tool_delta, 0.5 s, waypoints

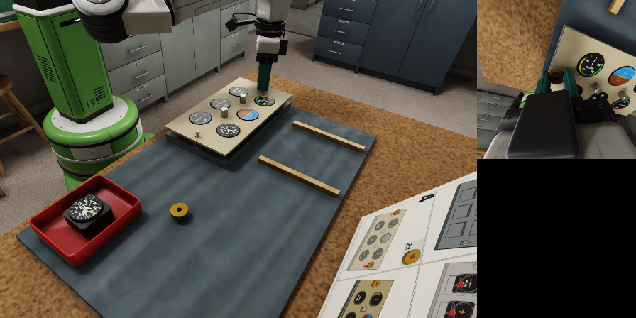R 76 357 709, -2 100 1, -6 1 -100, 28. Camera 421, 2 66 75, 100 -4 0

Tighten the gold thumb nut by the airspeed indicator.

R500500499501501592494
